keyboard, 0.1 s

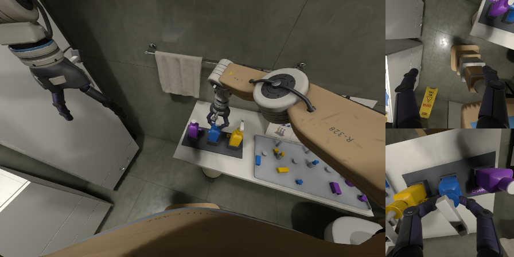R 123 523 418, 0 100 0, -87 0 50, 28, tips 0 -22 145, 0 22 146. L -267 260 242, 0 100 0, 100 0 3, 126, tips 0 75 146, 0 -74 147. Base. Camera 685, 0 79 61, 100 0 0

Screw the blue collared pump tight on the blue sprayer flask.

R> e6 x15
